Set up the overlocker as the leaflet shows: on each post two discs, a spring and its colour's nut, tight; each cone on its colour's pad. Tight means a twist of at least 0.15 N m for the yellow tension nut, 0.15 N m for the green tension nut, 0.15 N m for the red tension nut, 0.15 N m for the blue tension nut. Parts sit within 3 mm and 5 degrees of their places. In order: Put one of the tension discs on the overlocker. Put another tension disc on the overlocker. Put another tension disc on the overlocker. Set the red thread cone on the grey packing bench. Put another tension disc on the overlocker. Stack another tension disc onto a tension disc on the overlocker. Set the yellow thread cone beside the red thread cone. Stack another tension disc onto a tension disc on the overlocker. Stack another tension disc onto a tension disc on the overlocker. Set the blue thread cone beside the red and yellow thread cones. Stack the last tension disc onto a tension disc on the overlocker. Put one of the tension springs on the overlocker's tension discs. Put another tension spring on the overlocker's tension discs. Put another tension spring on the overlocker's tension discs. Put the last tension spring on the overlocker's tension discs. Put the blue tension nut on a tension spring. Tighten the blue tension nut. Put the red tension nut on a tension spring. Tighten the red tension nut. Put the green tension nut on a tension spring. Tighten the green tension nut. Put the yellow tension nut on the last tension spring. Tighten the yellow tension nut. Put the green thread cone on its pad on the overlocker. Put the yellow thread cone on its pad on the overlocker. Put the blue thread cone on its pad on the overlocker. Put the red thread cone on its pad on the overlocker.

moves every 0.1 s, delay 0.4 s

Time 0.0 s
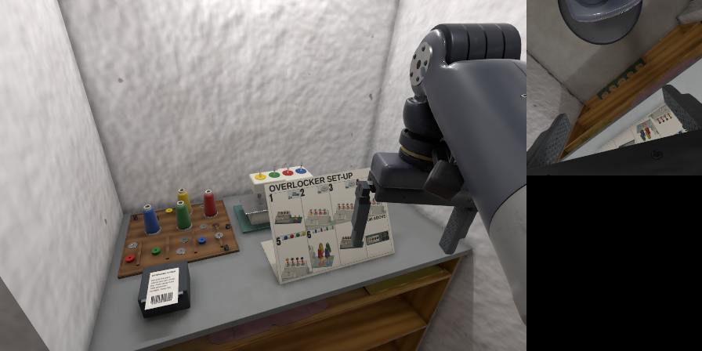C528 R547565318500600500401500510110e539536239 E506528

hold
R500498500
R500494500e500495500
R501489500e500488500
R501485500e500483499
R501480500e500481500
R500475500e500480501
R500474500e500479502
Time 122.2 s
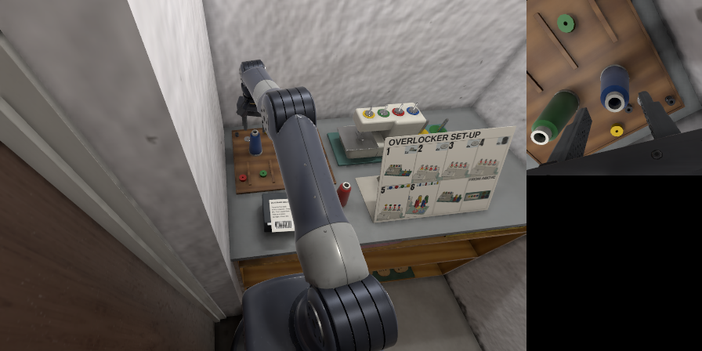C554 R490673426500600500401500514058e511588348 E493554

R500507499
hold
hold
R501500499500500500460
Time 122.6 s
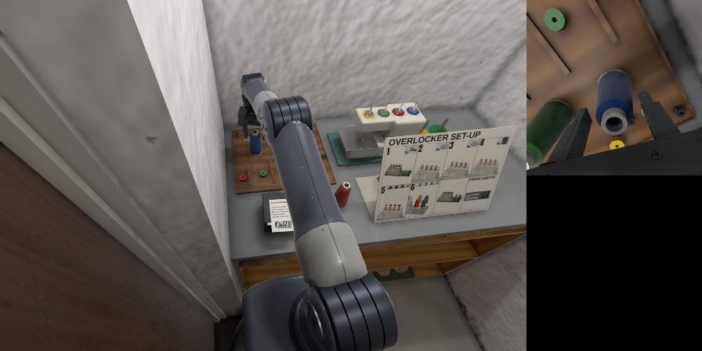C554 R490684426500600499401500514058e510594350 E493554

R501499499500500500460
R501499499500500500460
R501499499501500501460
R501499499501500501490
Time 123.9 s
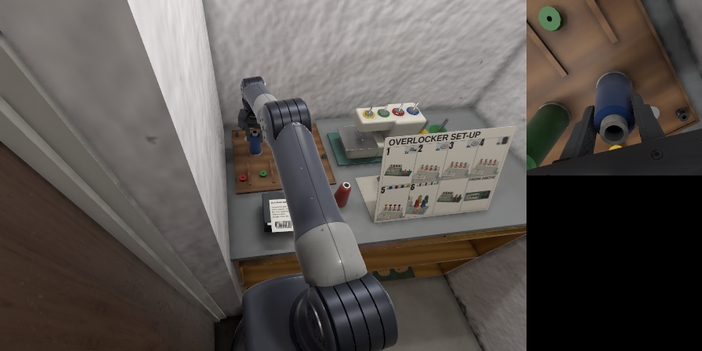C554 R490686426500600500401500514040e510595350 E493554

R508471491
R515467481500501500500
R522467472500502500500
R527472466
R530476463500502500500
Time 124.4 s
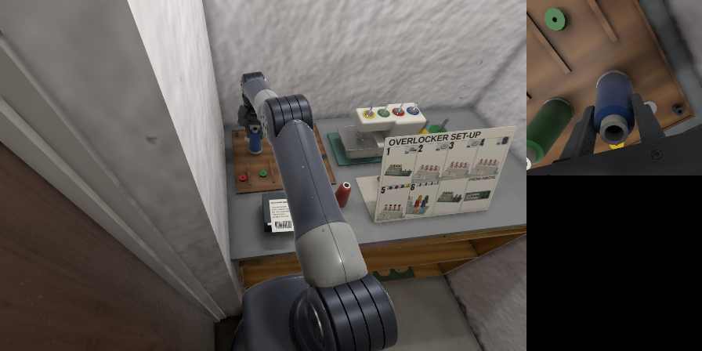C554 R490681425500600500401500514040e511592350 E493554

R531479462500502500500
R532482462499502500500
R533484463499502500500
R534485462499502500500
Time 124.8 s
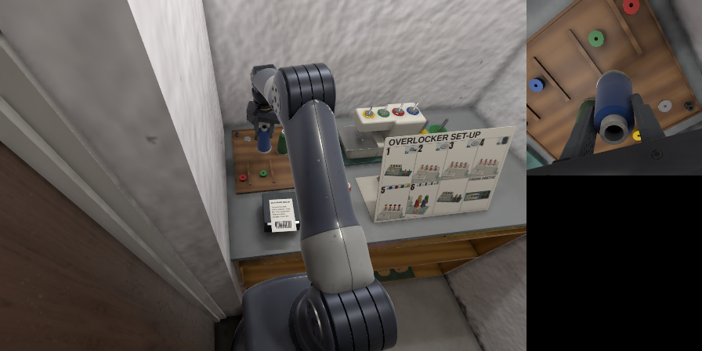C554 R500668413500600501401500516040e516571342 E493554

R534485461500502500500
R533486460500502499500
R532487460499502499500
R532490460499502500500
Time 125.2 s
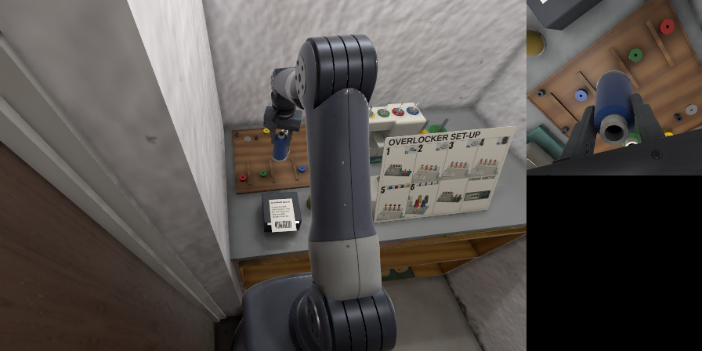C554 R515661397499600500402499519040e524553330 E493554

R533493459
R534495459500502500500
R534498460
R533502461499502499500
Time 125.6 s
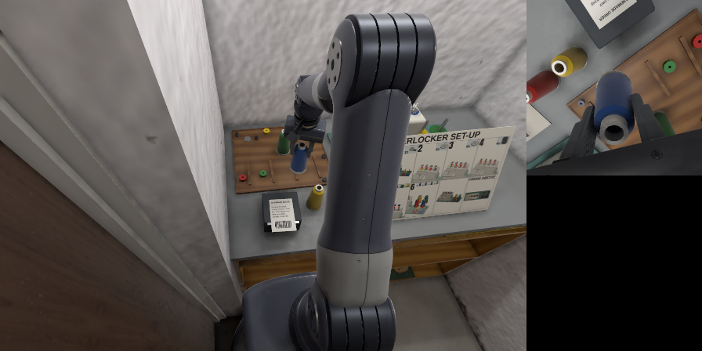C554 R529655380500600500403500522040e531542318 E493554

R532507462499502499500
R530516463500502500500
R527526467500502500500
R520536478
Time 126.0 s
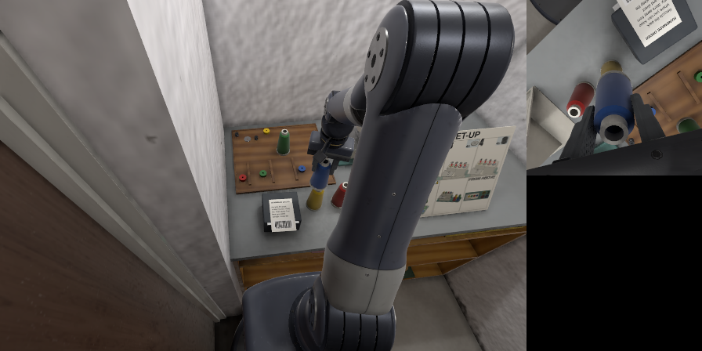C554 R544654362499600500403499525040e537534306 E493554

R513544488
R506546495
R502543497
R500531499
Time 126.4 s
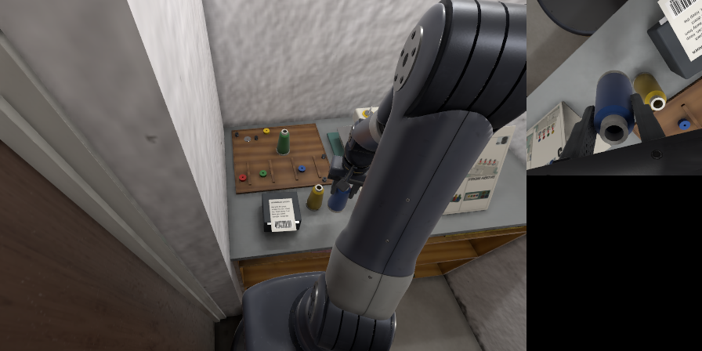C554 R556663348499600500404499528040e543533302 E493554

R500520499
R500509499
hold
hold
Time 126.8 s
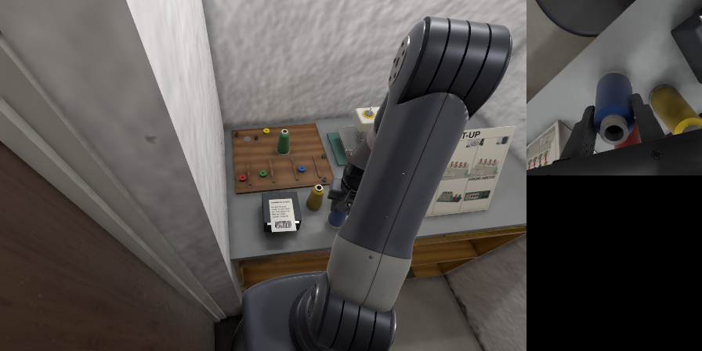C554 R559682345500600499404500528040e550543317 E493554

hold
hold
R499499500
hold
R499500500
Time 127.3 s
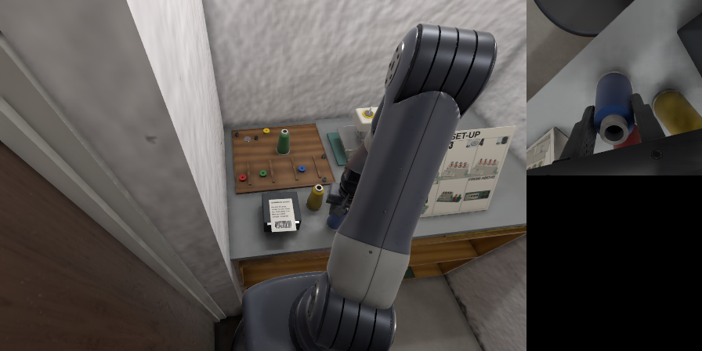C554 R559686345500600500404500528040e551547321 E493554

hold
hold
hold
R500500499
R500502499
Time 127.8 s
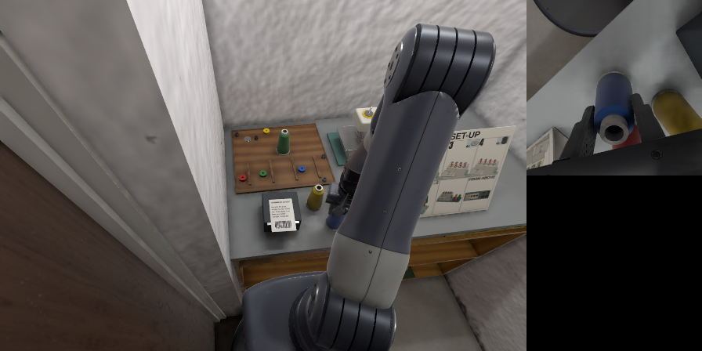C554 R558686345500600500404500528040e551547321 E493554

R500504499
R500504500
R500504500
R500504499
R500503499
R500499499
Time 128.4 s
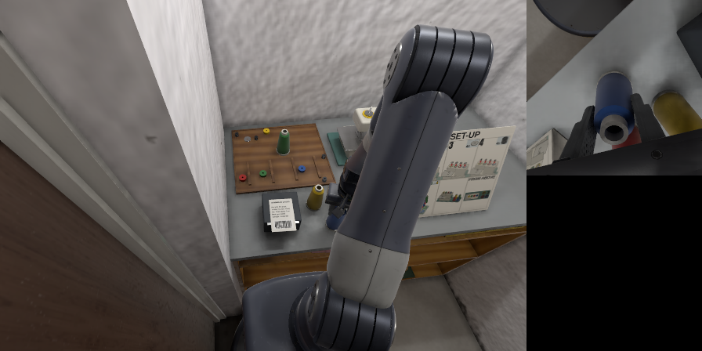C554 R558687345500600500404500528040e551547322 E493554

hold
hold
hold
hold
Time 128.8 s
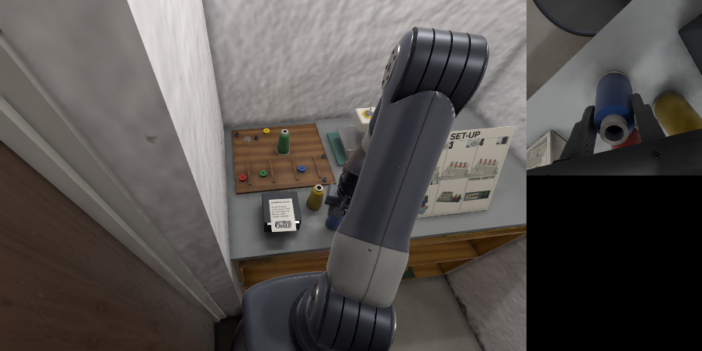C554 R558688345500600500404500528040e552548324 E493554

hold
R500500500500500500518
hold
hold
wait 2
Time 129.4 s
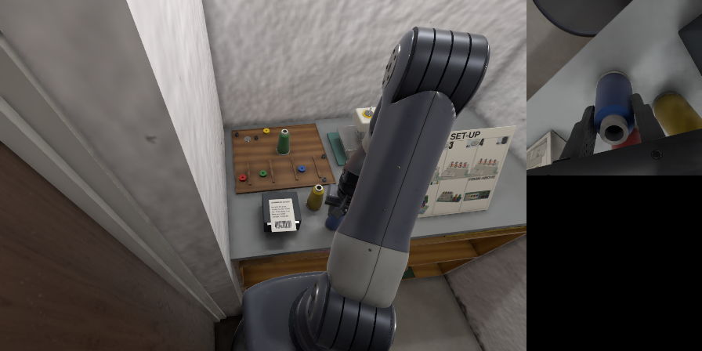C554 R558688345500600500404500528040e551548323 E493554

hold
hold
hold
R500491499
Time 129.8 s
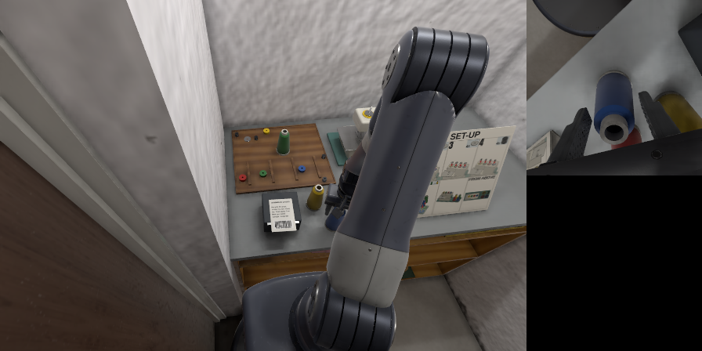C554 R558688345500600500404500528058e551548323 E493554

R500480499
R500467500
R499459503500500500484
R487468517501498501500
R475484533502495501500
R468495540502492501500
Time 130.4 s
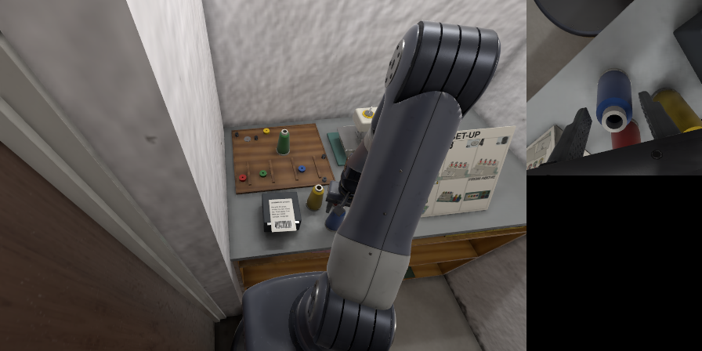C554 R558682345500600500404500528058e550545320 E493554

R466500540503490502500
R466502540504489503500
R466503542505488503500
R466504543505488502500
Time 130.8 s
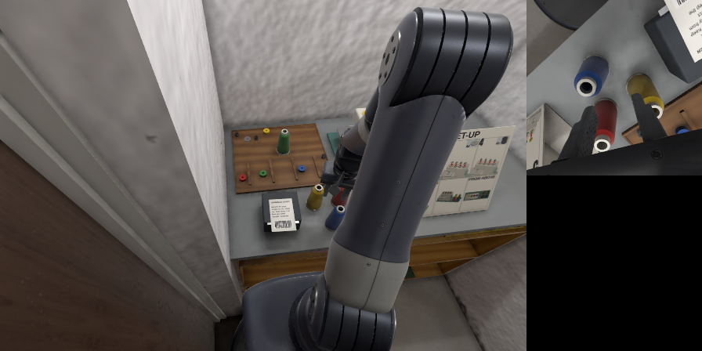C554 R551671355499600502403499523042e544538312 E493554

R467504542505488502500
R466504543505488502500
R466504543505488502500
R467505542505488502500
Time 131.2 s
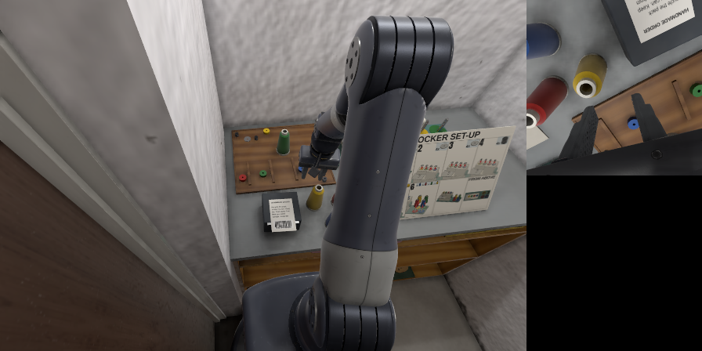C554 R536672373495600507400495506042e537543320 E493554

R468505542506489502500
R468507542506489501500
R469508542506488501500
R469509541506488501500
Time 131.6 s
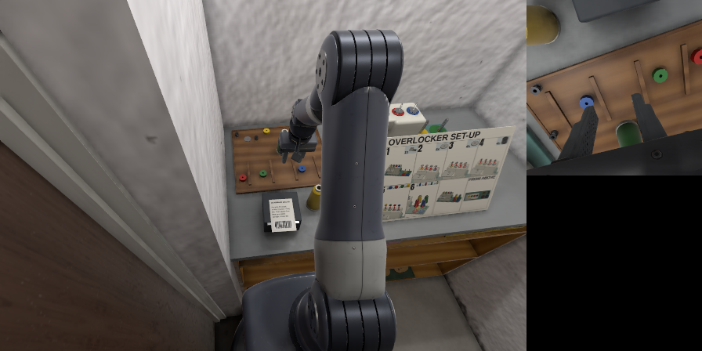C554 R520674392491599512401493487042e530551329 E493554

R469509540506489501500
R470511541506489501500
R470512542506488500500
R470513542507488500500
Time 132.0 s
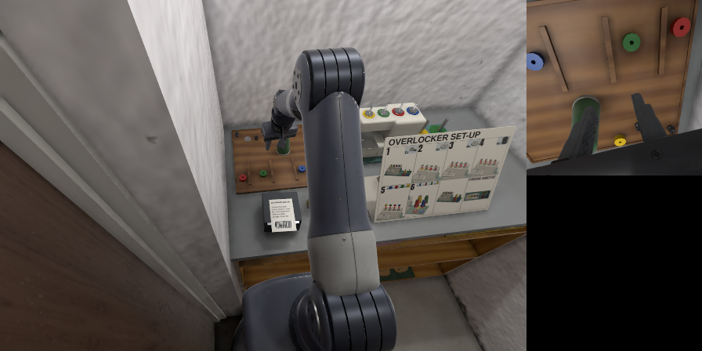C554 R506677411487598518405493469042e524561337 E493554

R470513539507489500500
R473517535505492500500
R478520530504494500500
R486519519
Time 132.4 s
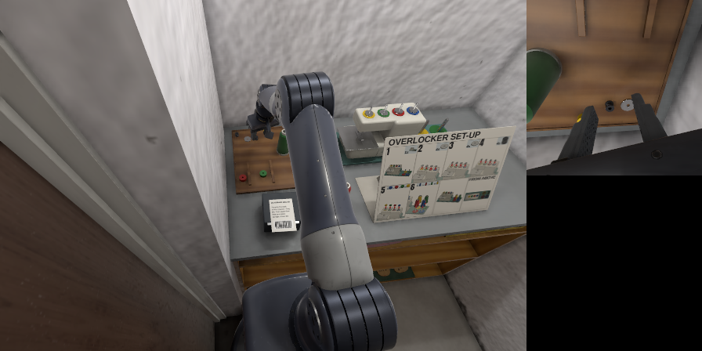C554 R492683429483596523412496452042e517577345 E493554

R495515508502499501500
R499508503
hold
R501499500
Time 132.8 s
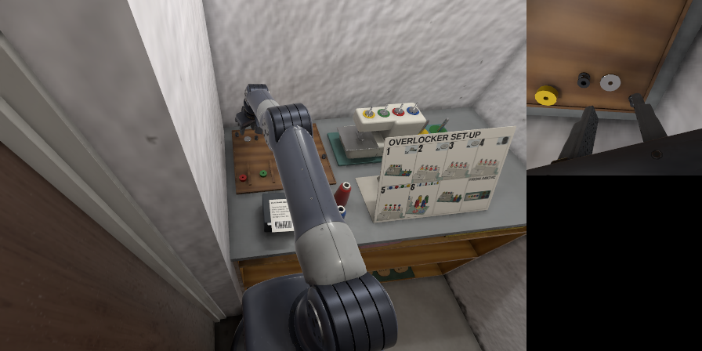C554 R481691443480594527418499442042e512599351 E493554

hold
hold
hold
hold
R501498498
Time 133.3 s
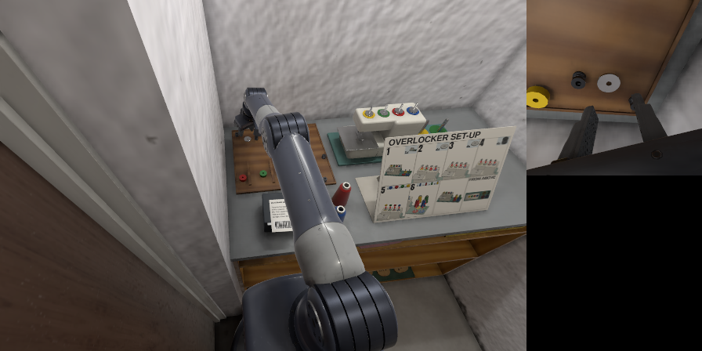C554 R479694445480594528419499442042e511606352 E493554

hold
R501499499
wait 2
R501505499
R501513500
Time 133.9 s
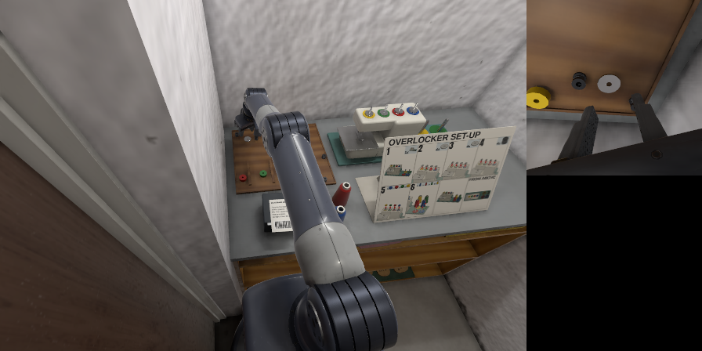C554 R480694444480594528419500442042e511605352 E493554

R501517500
R501517500
R501512500
R501507499
